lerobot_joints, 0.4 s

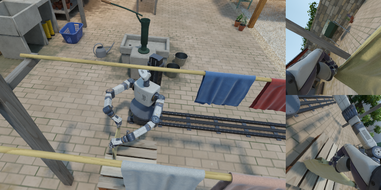R joints 99 7 -76 50 120 -83 -79, 619 66 554, 24 14 -96, -51 86 -1, 0, tips 10 48 121, 21 40 122, 5 54 129, -12 48 120, -28 49 109. L joints 94 25 -79 39 118 -44 -62, 834 183 553, 52 -15 -84, -46 78 -42, 0, tips 15 -36 122, 21 -46 124, 4 -44 124, -12 -47 121, -28 -49 109. Torso joints 96. Base. Camera 1311 827 2065, -57 -39 -72, -60 80 4
{"right_j1.pos": 98.9, "right_j2.pos": 6.5, "right_j3.pos": -76.5, "right_j4.pos": 50.5, "right_j5.pos": 119.6, "right_j6.pos": -83.0, "right_j7.pos": -78.5, "right_grip.pos": 0, "right_thumb_x.pos": 10.5, "right_thumb_y.pos": 47.6, "right_thumb_z.pos": 120.8, "right_index_x.pos": 20.7, "right_index_y.pos": 39.8, "right_index_z.pos": 121.5, "right_middle_x.pos": 4.8, "right_middle_y.pos": 53.9, "right_middle_z.pos": 128.6, "right_ring_x.pos": -12.4, "right_ring_y.pos": 48.1, "right_ring_z.pos": 120.1, "right_little_x.pos": -28.0, "right_little_y.pos": 48.6, "right_little_z.pos": 109.3, "left_j1.pos": 93.7, "left_j2.pos": 25.4, "left_j3.pos": -78.5, "left_j4.pos": 38.8, "left_j5.pos": 118.2, "left_j6.pos": -44.5, "left_j7.pos": -61.9, "left_grip.pos": 0, "left_thumb_x.pos": 14.7, "left_thumb_y.pos": -35.6, "left_thumb_z.pos": 122.3, "left_index_x.pos": 21.1, "left_index_y.pos": -46.5, "left_index_z.pos": 124.3, "left_middle_x.pos": 4.1, "left_middle_y.pos": -44.3, "left_middle_z.pos": 123.7, "left_ring_x.pos": -12.1, "left_ring_y.pos": -47.3, "left_ring_z.pos": 121.4, "left_little_x.pos": -27.8, "left_little_y.pos": -49.0, "left_little_z.pos": 109.3, "t1.pos": 96.4, "forward.pos": 0.0, "left.pos": 0.0, "turn_left.pos": 0.0}

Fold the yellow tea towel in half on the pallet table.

{"right_j1.pos": 98.9, "right_j2.pos": 6.5, "right_j3.pos": -76.5, "right_j4.pos": 50.5, "right_j5.pos": 119.6, "right_j6.pos": -83.0, "right_j7.pos": -78.5, "right_grip.pos": 0, "right_thumb_x.pos": 16.3, "right_thumb_y.pos": 57.7, "right_thumb_z.pos": 116.5, "right_index_x.pos": 19.2, "right_index_y.pos": 37.1, "right_index_z.pos": 120.2, "right_middle_x.pos": 4.8, "right_middle_y.pos": 40.9, "right_middle_z.pos": 121.8, "right_ring_x.pos": -12.6, "right_ring_y.pos": 48.4, "right_ring_z.pos": 120.1, "right_little_x.pos": -28.0, "right_little_y.pos": 48.5, "right_little_z.pos": 109.4, "left_j1.pos": 93.7, "left_j2.pos": 25.4, "left_j3.pos": -78.5, "left_j4.pos": 38.8, "left_j5.pos": 118.2, "left_j6.pos": -44.5, "left_j7.pos": -61.9, "left_grip.pos": 0, "left_thumb_x.pos": 20.1, "left_thumb_y.pos": -68.2, "left_thumb_z.pos": 104.8, "left_index_x.pos": 17.9, "left_index_y.pos": -25.2, "left_index_z.pos": 112.2, "left_middle_x.pos": 5.4, "left_middle_y.pos": -35.6, "left_middle_z.pos": 118.3, "left_ring_x.pos": -12.1, "left_ring_y.pos": -47.2, "left_ring_z.pos": 121.4, "left_little_x.pos": -27.8, "left_little_y.pos": -49.2, "left_little_z.pos": 109.3, "t1.pos": 96.4, "forward.pos": -0.1, "left.pos": 0.1, "turn_left.pos": 0.0}
